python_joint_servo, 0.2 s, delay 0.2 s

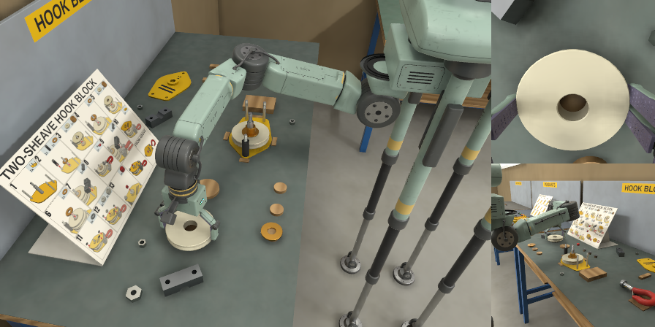R joints 1 104 -94 85 -76 87 4, 658 380 863, 0 0 -100, 98 -19 0, 117. Torso joints 617. Base. Camera 421 901 1603, 13 -72 -68, -98 -18 0
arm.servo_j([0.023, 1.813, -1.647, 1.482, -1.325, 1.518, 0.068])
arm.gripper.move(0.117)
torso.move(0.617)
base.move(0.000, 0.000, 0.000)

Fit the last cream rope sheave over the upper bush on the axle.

arm.servo_j([0.226, 1.880, -1.560, 1.685, -1.265, 1.544, 0.082])
arm.gripper.move(0.104)
